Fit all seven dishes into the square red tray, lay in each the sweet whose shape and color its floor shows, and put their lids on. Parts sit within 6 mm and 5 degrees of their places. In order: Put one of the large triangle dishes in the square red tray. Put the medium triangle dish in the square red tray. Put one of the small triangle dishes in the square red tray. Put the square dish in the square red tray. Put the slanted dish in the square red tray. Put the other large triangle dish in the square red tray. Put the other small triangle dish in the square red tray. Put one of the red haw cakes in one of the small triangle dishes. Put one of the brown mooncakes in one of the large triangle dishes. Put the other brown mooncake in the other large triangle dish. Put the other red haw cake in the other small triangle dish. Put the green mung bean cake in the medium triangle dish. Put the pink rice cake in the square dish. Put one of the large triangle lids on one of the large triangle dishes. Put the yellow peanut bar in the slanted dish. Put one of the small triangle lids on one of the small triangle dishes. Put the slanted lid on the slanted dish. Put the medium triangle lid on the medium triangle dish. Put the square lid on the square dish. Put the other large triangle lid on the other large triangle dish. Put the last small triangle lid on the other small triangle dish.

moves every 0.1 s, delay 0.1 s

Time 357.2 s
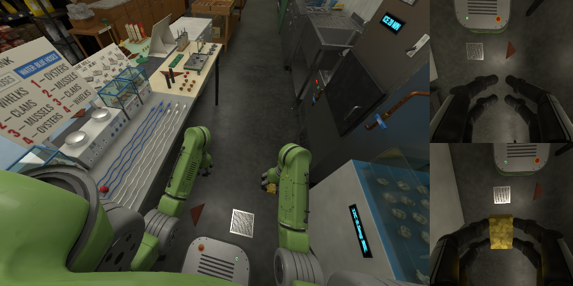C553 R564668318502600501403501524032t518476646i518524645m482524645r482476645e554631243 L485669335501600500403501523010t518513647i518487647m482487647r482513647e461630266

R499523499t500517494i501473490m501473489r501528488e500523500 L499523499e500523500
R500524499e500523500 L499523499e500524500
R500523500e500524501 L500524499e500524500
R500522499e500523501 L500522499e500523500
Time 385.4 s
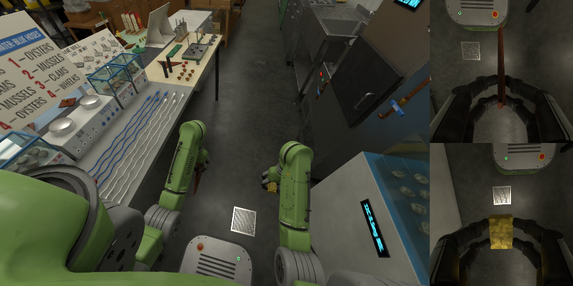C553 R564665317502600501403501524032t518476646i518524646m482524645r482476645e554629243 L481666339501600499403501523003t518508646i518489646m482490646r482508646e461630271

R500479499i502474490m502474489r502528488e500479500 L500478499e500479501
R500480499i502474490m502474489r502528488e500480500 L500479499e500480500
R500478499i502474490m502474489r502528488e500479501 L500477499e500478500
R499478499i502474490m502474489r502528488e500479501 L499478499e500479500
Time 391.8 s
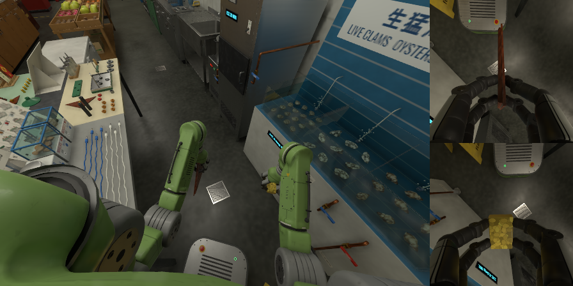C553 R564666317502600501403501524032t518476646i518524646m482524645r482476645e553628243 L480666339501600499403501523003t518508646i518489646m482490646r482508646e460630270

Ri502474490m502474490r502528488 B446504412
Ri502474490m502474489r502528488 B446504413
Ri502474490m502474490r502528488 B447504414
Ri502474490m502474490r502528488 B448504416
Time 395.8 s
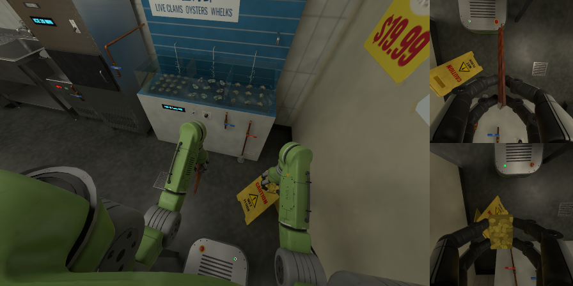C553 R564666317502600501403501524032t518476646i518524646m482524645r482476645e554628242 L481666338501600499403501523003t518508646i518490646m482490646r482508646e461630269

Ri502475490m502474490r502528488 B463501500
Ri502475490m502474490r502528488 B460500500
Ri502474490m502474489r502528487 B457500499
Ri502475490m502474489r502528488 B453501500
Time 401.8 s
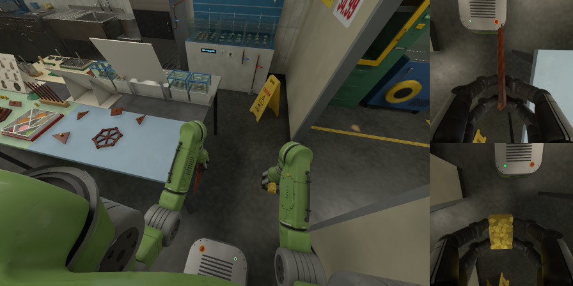C553 R564666318502600502403501524032t518476646i518524646m482524645r482476645e554628244 L481666339501600500403501523003t518508646i518490646m482490646r482509646e461630271

Ri502474490m502474489r502528488
Ri502474490m502474489r502528488
Ri502474490m502474489r502528488
Ri502474490m502474489r502528488
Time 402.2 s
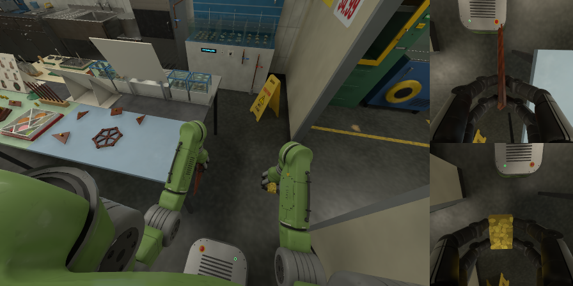C553 R564666317502600501403501524032t518476646i518524646m482524645r482476645e554628243 L481667339501600499403501523003t518508646i518490646m482490646r482509646e461630270

Ri502474490m502474489r502528488
Ri502474490m502474489r502528488
Ri502474490m502474489r502528488
Ri502474490m502474489r502528488
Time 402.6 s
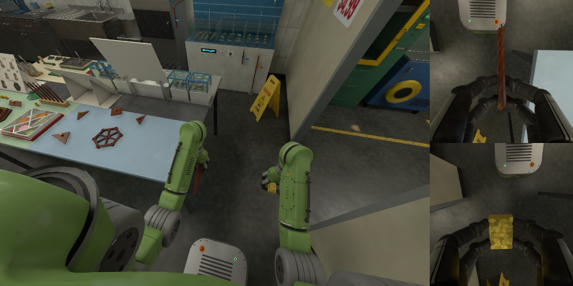C553 R564666318502600502403501524032t518476646i518524646m482524645r482476645e554628243 L481666339501600500403501523003t518508646i518490646m482490646r482509646e461630270

Ri502474490m502474489r502528488
Ri502474490m502474489r502528488
Ri502474490m502474489r502528488 B506501500
Ri502474490m502474489r502528488 B518502500
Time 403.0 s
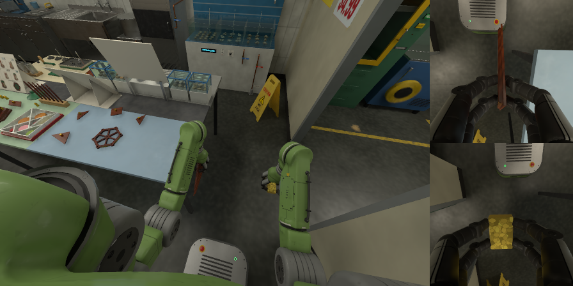C553 R564666318502600502403501524032t518476646i518524646m482524645r482476645e554628244 L481666339501600500403501523003t518508646i518490646m482490646r482509646e461630271

Ri502474490m502474489r502528488 B531503501
Ri502474490m502474489r501528488 B540504501
Ri502474490m502474489r501528488 B542504501
Ri502474490m502474489r501528488 B537504500
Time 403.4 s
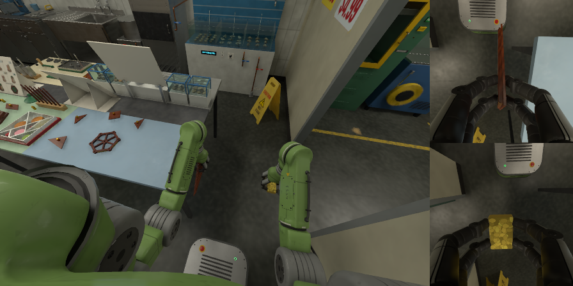C553 R564666318502600501403501524032t518476646i518524646m482524645r482476645e554628244 L481666339501600500403501523003t518508646i518490646m482490646r482509646e461630271

Ri502474490m502474489r501528488 B525503500
Ri502474490m502474489r501528488
Ri502474490m502474489r501528488
Ri502474490m502474489r501528488
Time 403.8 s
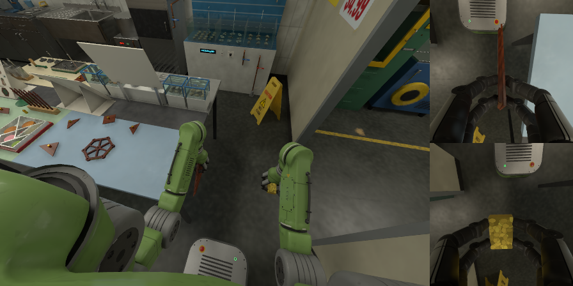C553 R564666315502600501403501524032t518476646i518524646m482524645r482476645e554628239 L480667337501600499403501523003t518508646i518490646m482490646r482509646e460630266

Ri502474490m502474489r501528488
Ri502474490m502474489r501528488
Ri502474490m502474489r501528488
Ri502474490m502474489r501528488
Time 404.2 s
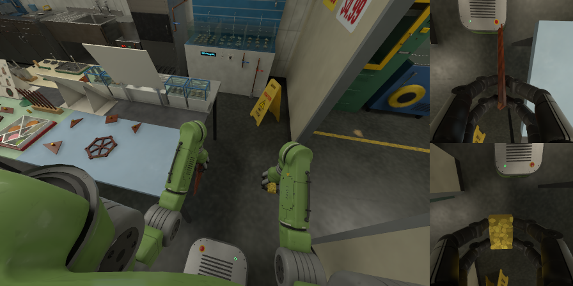C553 R564666318502600501403501524032t518476646i518524646m482524645r482476645e554628244 L481666339501600500403501523003t518508646i518490646m482490646r482509646e461630271

Ri502474490m502474489r501528488
Ri502474490m502474489r501528488
Ri502474490m502474489r501528488
Ri502474490m502474489r501528488
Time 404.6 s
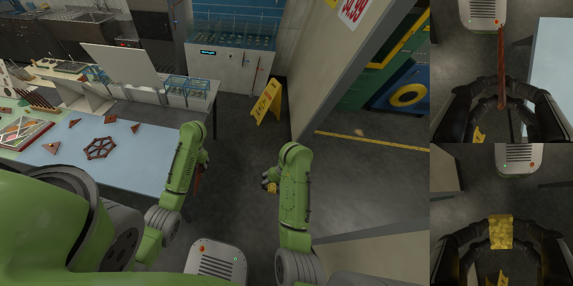C553 R564666317502600502403501524032t518476646i518524646m482524645r482476645e554628243 L481666339501600500403501523003t518508646i518490646m482490646r482509646e461630270

Ri502474490m502474489r501528488 L498500501500500501500
Ri502474490m502474489r501528488 L494501503501501503500
Ri502474490m502474489r501528488 L488502503502502506500t500471481m500543466
Ri502474490m502474489r501528488e500501500 L482502502503502509500e498496494
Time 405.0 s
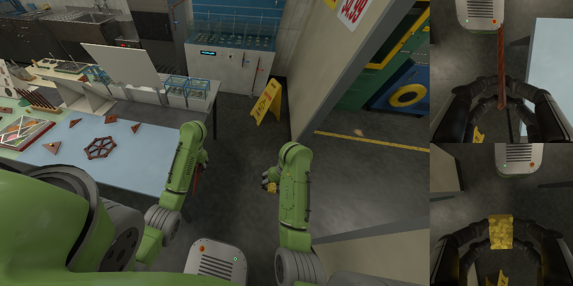C553 R564666318502600501403501524032t518476646i518524646m482524645r482476645e554628243 L479667339498600500403498524003t518508646i518490646m482490646r482509646e461630270

Ri502474490m501474489r501528488e500502500 L477503502504503511500e498494492
Ri502474490m501474489r501528488 L474503502505504513500e498498492
Ri502474490m501474489r501528488 L471505503505504515500e498503492
Ri502474490m501474489r501528488 L471504505505504515500
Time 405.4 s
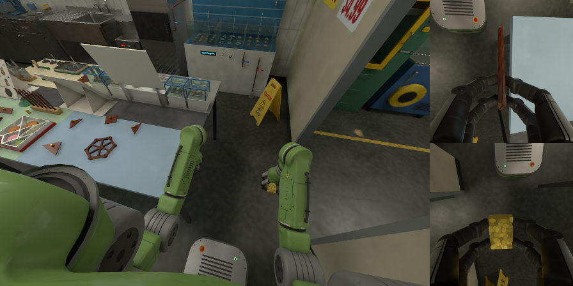C553 R564667318502600502403501524032t518476646i518524646m482524645r482476645e554630243 L467669342479597507407478529003t518508646i518490646m482490646r482509646e460630267

Ri502474490m501474489r501528488 L471505506505504515500
Ri502474490m501474489r501528488 L471505505505504515500
Ri502474490m501474489r501528488 L475506503505504515500
Ri502474490m501474489r501528488 L481507501506503515500
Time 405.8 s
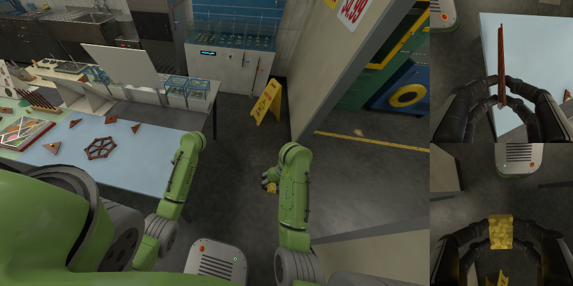C553 R564667317502600501403501524032t518476646i518524646m482524645r482476645e554630243 L454671344460590515415457532003t518508646i518490646m482490646r482509646e459633263

Ri502474490m501474489r501528488 L491509499506502515500
R500499499i502474490m501474489r501528488 L500511497506502515500
Ri502474490m501474489r501528488 L506513497507502515500
Ri502474490m501474489r501528488 L508514496507502515500
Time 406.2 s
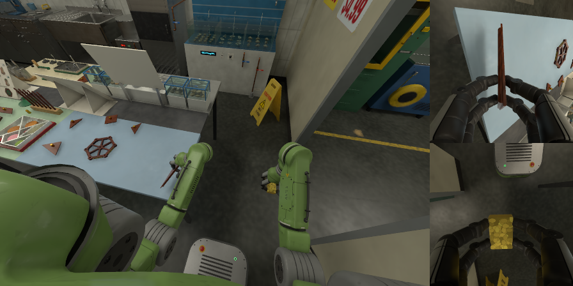C553 R564667318502600501403501524032t518476646i518524646m482524645r482476645e554630244 L453675344442578524428437529003t518508646i518490646m482490646r482509646e459637260

Ri502474490m501474489r501528488 L508514496507501515500
Ri502474490m501474489r501528488 L508514495507501514500
Ri501474490m501474489r501528488 L508514495506502514500
Ri501474490m501474489r501528488 L508514496506502514500
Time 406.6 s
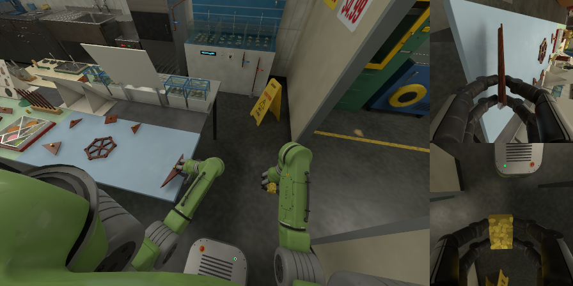C553 R564667318502600501403501524032t518476646i518524646m482524645r482476645e554630243 L456681343428561532444421524003t518508646i518490646m482490646r482509646e459639259

Ri501474490m501474489r501528488 L507514496507502514500
Ri501474490m501474489r501528488 L507514496507502514500
Ri501474490m501474489r501528488 L506514496506501514500
Ri501474490m501474489r501528488 L505515497506501514500
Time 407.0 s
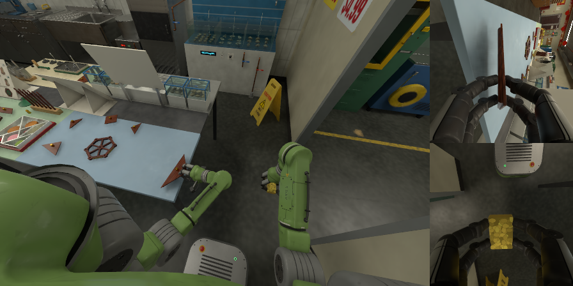C553 R564667318502600501403501524032t518476646i518524646m482524645r482476645e554630243 L458686342418541539462409517003t518508646i518490646m482490646r482509646e463641262

Ri501474490m501474489r501528488 L504516497507501514500
Ri501474490m501474489r501528488 L504518498507501514500
Ri501474490m501474489r501528488 L503518498506500513500
Ri501474490m501474489r501528488 L502516498505500511500
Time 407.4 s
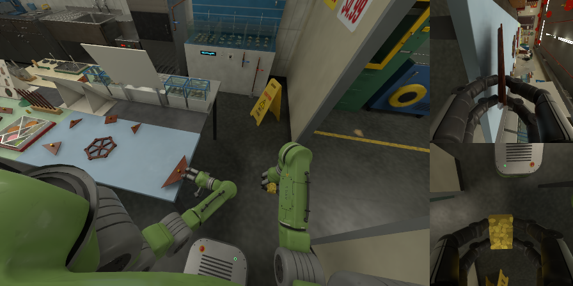C553 R564667318502600502403501524032t518476646i518524646m482524645r482476645e554630243 L460693341411519542482402508003t518508646i518490646m482490646r482509646e470643268

Ri501474490m501474489r501528488 L501512498504500509500
Ri501474490m501474489r501528488 L501508498503500506500
Ri501474490m501474489r501528488 L500504499502500503500
Ri501474490m501474489r501528488
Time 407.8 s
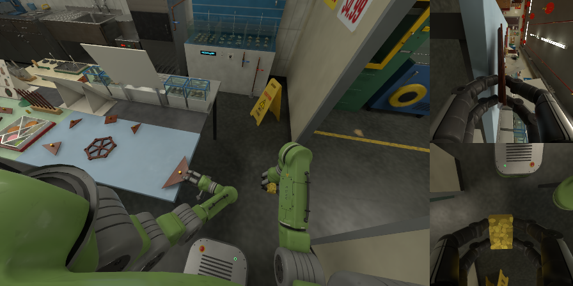C553 R564667318502600501403501524032t518476646i518524646m482524645r482476645e554630243 L461697341410508543492400503003t518508646i518490646m482490646r482509646e476642274

Ri501474490m501474489r501528488
Ri501474490m501474489r501528488
Ri501474490m501474489r501528488
Ri501474490m501474489r501528488
Ri501474490m501474489r501528488
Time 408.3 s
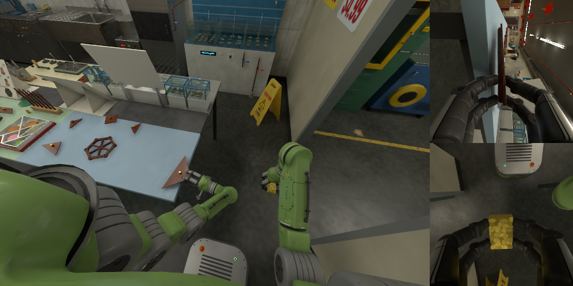C553 R564667318502600501403501524032t518476646i518524646m482524645r482476645e554630243 L461697341410509543492400503003t518508646i518490646m482490646r482509646e476643274

Ri501474490m501474489r501528488
Ri501474490m501474489r501528488
Ri501474490m501474489r501528488
Ri501474490m501474489r501528488
Ri501474490m501474489r501528488 L499499499
Ri501474490m501474489r501528488
Ri501474490m501474489r501528488 L499500499500500501500
Ri501474490m501474489r501527488 L500502499
Ri501474490m501474489r501527488 L500504499501500502500
Ri501474490m501474489r501528488 L499506500501500502500
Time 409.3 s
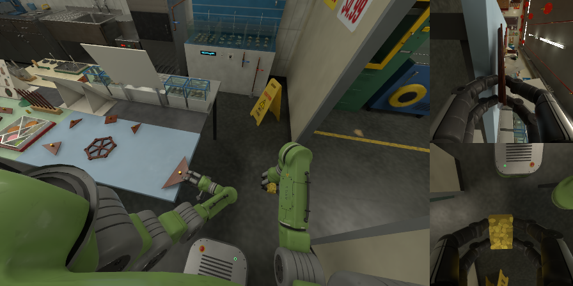C553 R564667318502600501403501524032t518476646i518524646m482524645r482476645e554630243 L461698341410507543494400503003t518508646i518490646m482490646r482509646e478642275

Ri501474490m501474489r501528488 L499506500501500502500
Ri501474490m501473489r501528488 L499506500501500502500e511498511
Ri501474490m501474489r501528488 L499504499e509498509
Ri501474490m501474489r501528488 L499503499e506499507
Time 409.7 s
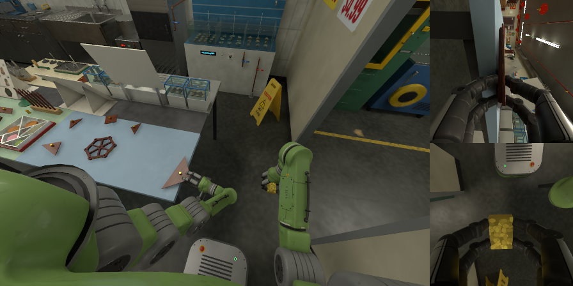C553 R564666318502600501403501524032t518476646i518524646m482524645r482476645e554629243 L460699341410503543497400501003t518508646i518490646m482490646r482509646e482641279

Ri501474490m501474489r501528488 L499501499500500500500e504499504
Ri501474490m501474489r501528488 Le501501502
Ri501474490m501474489r501528488
Ri501474490m501474489r501528488
Ri501474490m501474489r501528488 Lt500478488i500533479m500533479r500470482
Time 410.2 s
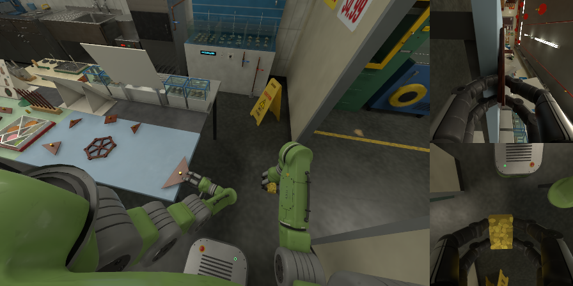C553 R564666318502600501403501524032t518476646i518524646m482524645r482476645e554629243 L460700341410503543498400501003t518509646i518490646m482490646r482509646e483640280

Ri501474490m501474489r501527488 Lt500493497i500511495m500511495r500490496
Ri501474490m501474489r501527488 Lt500501500i500499500m500499500r500501500
Ri501474490m501474489r501528488 L499500500t500501500
Ri501474490m501474489r501528488 Lt500502500i500499500m500499500r500501500
Ri501474490m501473489r501528488 Lt500502500i500499500m500499500r500502500
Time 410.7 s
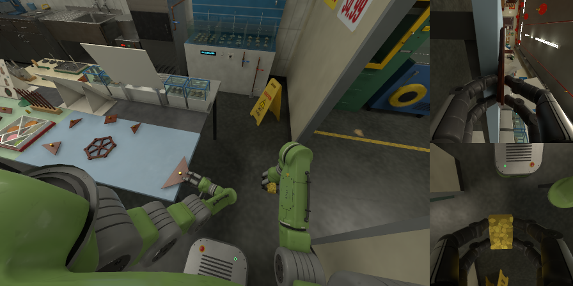C553 R564666318502600501403501524032t518476646i518524646m482524645r482476645e554629243 L460700341410503543497400502008t518511646i518487647m482487647r482511646e483640280

Ri501474490m501473489r501528488 Lt500507500i500495500m500495500r500506500
Ri501474490m501474489r501528488 Lt500512500i500489499m500488499r500513500
Ri501474490m501474489r501528488 Lt500510500i500491500m500491500r500511500
Ri501474490m501474489r501527488 Lr500507500
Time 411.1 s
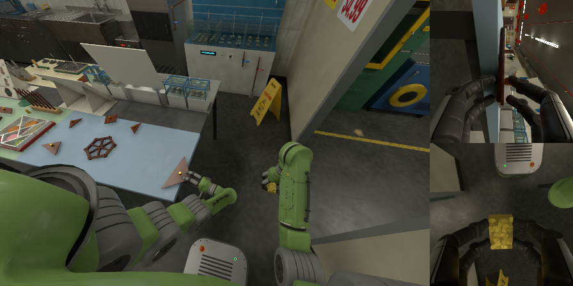C553 R564666318502600501403501524032t518476646i518524646m482524645r482476645e554629243 L460700341410503543497400502027t518521646i518479646m482478646r482521646e482640280

Ri501474490m501474489r501527488 Li500498500
Ri501474490m501474489r501527488
Ri501474490m501474489r501528488
Ri501474490m501473489r501528488
Ri501474490m501473489r501528488
Ri501474490m501474489r501528488
Ri501474490m501474489r501528488
Ri501474490m501474489r501527488
Ri501474490m501474489r501527488
Ri501474490m501474489r501527488
Ri501474490m501474489r501528488
Ri501474490m501473489r501528488 L500499499
Ri501474490m501473489r501528488 L503499497500500499500
Ri501474490m501473489r501528488 L506499496499500497500
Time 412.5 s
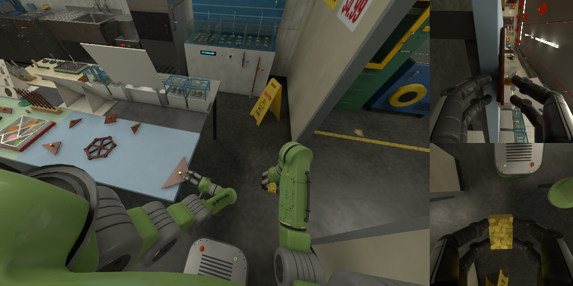C553 R564666318502600501403501524032t518476646i518524646m482524645r482476645e554629243 L460700341410503543497400502030t518523646i518477646m482477647r482523646e482640280

Ri501474490m501474489r501528488 L510499494498500495500
Ri501474490m501474489r501527488 L513498493497500494500
Ri501474490m501474489r501527488 L517498491496500492500
Ri501474490m501474489r501527488 L518497491496500490500
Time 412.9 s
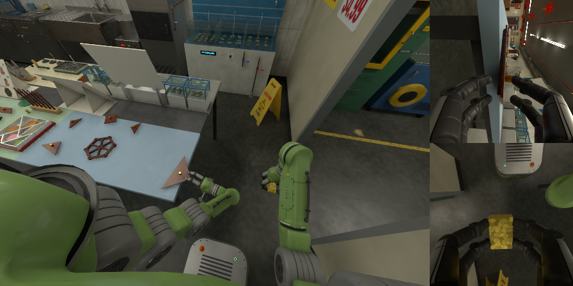C553 R564666318502600501403501524032t518476646i518524646m482524645r482476645e554629243 L465700339410512543489401505030t518523646i518477646m482477647r482523646e480641275

Ri501474490m501474489r501528488 L514493492495500488500
Rt500518494i501474490m501473489r501528488 L509488494493499486500
Ri501474490m501473489r501528488 L503484497492499484500
Ri501474490m501473489r501528488 L500482499492500483500
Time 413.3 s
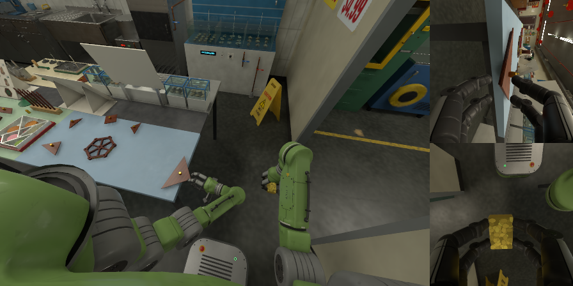C553 R564666318502600501403501524032t518476646i518524646m482524645r482476645e554629243 L471697336414532540471405514030t518523646i518477646m482477647r482523646e472641268

Rt500517494i501474490m501474489r501527488 L498481500493500484500
Ri501474490m501474490r501527489 L499481500493500484500
Ri501474490m501474490r501527489 L499482500492500484500
Ri501474490m501474490r501527489 L498482500492500484500
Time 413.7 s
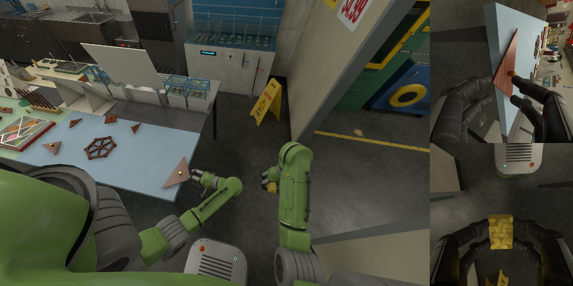C553 R564666318502600501403501524032t518476646i518524646m482524645r482476645e554629244 L471690337426557536449418524030t518523646i518477646m482477647r482523646e464639262

Ri501474490m501474490r501527489 L496485501492503487500
Ri501474490m501474490r501527489 L495489501492506490500
Ri501474490m501474490r501527489 L494493501491511494500
Ri501474490m501474490r501527489 L494495501491514497500
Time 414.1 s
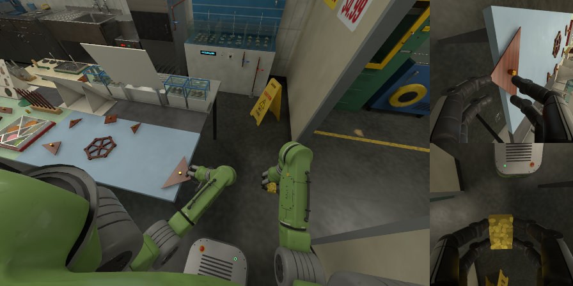C553 R564666318502600501403501524032t518476646i518524646m482524645r482476645e554629244 L470686337440573532437432537030t518523646i518477646m482477647r482523646e459638258

Ri501474490m501474490r501527489 L494498501491516498500
Ri501474490m501474490r501527489 L494498501492516497500
Ri501474490m501474490r501527489 L493498501492516497500
Ri501475490m501474490r501527489 L493498501491516498500
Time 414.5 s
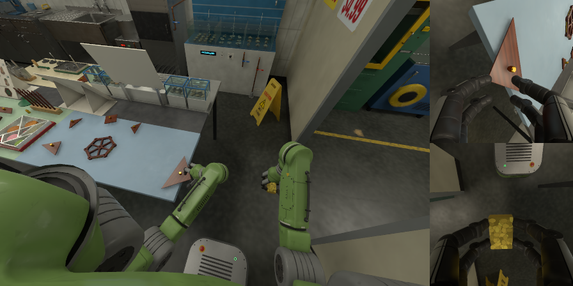C553 R564666318502600501403501524032t518476646i518524646m482524645r482476645e554629244 L468685338451580534445441559030t518523646i518477646m482477647r482523646e455637253

Ri501475490m501474490r501527489 L493498502491516498500
Ri501474490m501474490r501527489 L493498502492516497500
Ri501474490m501474490r501527489 L493498502491516497500
Ri501474490m501474490r501527489 L493497502491516497500
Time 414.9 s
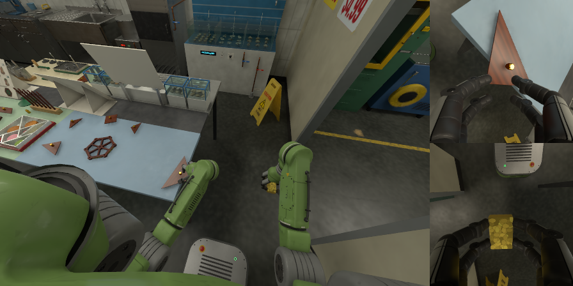C553 R564666318502600501403501524032t518476646i518524646m482524645r482476645e554629244 L465685340462586534460452578030t518523646i518477646m482477647r482523646e454636250

Ri501474490m501474490r501527489 L493497502491516497500
Ri501474490m501474490r501527489 L492498502492516497500
Ri501474490m501474490r501527489 L492498502492516498500
Ri501474490m501474490r501527489 L493497502491516498500
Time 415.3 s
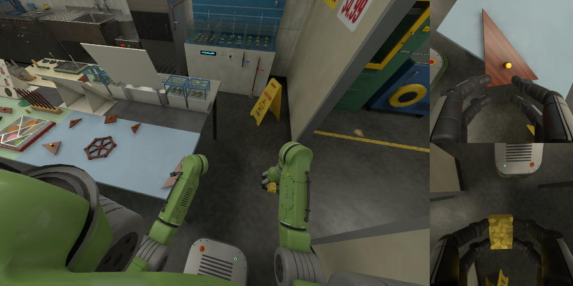C553 R564666318502600501403501524032t518476646i518524646m482524645r482476645e554629244 L463684342473592530478464591030t518523646i518477646m482477647r482523646e454634249

Ri501474490m501474490r501527489 L494498502491516497500
Ri501475490m501474490r501527489 L493498503491516497500
Ri501475490m501474490r501527489 L493498502491516498500
Ri501474490m501474490r501527489 L494497502491516498500
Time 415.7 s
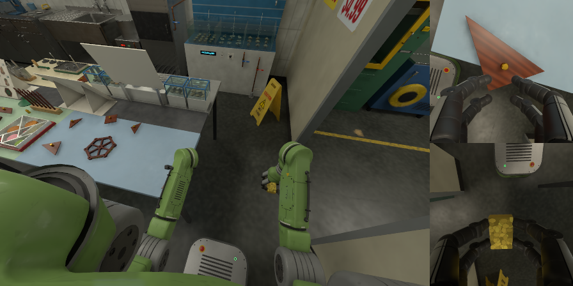C553 R564666318502600501403501524032t518476646i518524646m482524645r482476645e554629244 L460684343483596522499477597030t518523646i518477646m482477647r482523646e456633253

Ri501474490m501474489r501527489 L494497502491516497500
Ri501474490m501474489r501527489 L493498503491515497500
Ri501474490m501474490r501527489 L493498503491516497500
Ri501474490m501474490r501527489 L493498503492516498500
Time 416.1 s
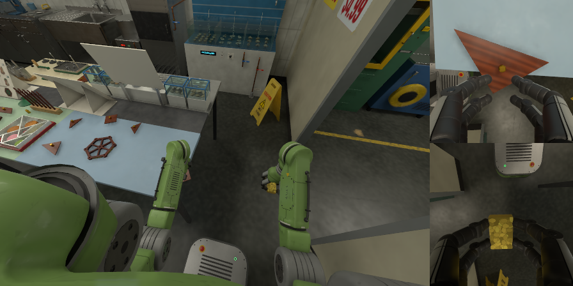C553 R564666318502600501403501524032t518476646i518524646m482524645r482476645e554629244 L458684344491599512521490597030t518523646i518477646m482477647r482523646e457630259

Ri501474490m501474490r501527489 L494498502493514498500
Ri501474490m501474489r501527489 L495498501493512498500
Ri501474490m501474489r501527489 L496498501495509499500
Ri501474490m501474490r501527489 L497499500497506499500
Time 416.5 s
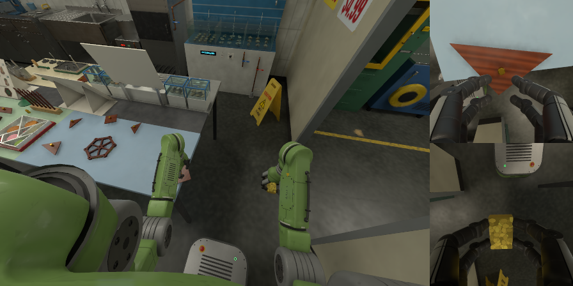C553 R564666318502600501403501524032t518476646i518524646m482524645r482476645e554629243 L456683345496600503540499592030t518523646i518477646m482477647r482523646e457628265

Ri501474490m501474490r501527489
Ri501474490m501474490r501527489
Ri501474490m501474489r501527489
Ri501474490m501474489r501527489
Ri501474490m501474490r501527489 L500500500
